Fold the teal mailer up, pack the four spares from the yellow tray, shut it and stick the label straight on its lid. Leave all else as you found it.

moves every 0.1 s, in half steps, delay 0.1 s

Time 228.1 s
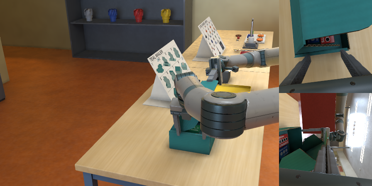C522 R575630577463500407493400503002e672639684 L548665528512594531593500464090e551590423

R508518493511498524500
R504512495
hold
R501504497501498502500
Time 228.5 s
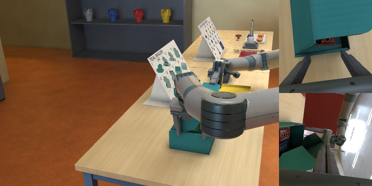C522 R576632576463500407506400498002e673641683 L548665528512594531593500464090e551590423

hold
hold
Re491494500
Re490478507
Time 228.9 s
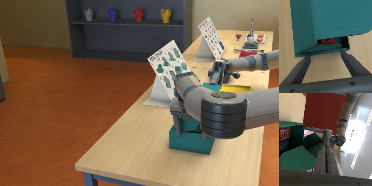C522 R576632576463500407507400498002e673641683 L548665528512594531593500464090e551590423

Re486462512
Re485452515
Re483448516
Re483446514
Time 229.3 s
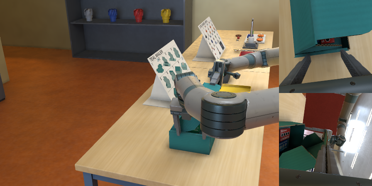C522 R576632576463500407507400498002e672634686 L548665528512594531593500464090e551590423

Re482448512
Re481448510
Re480450509
Re479450507
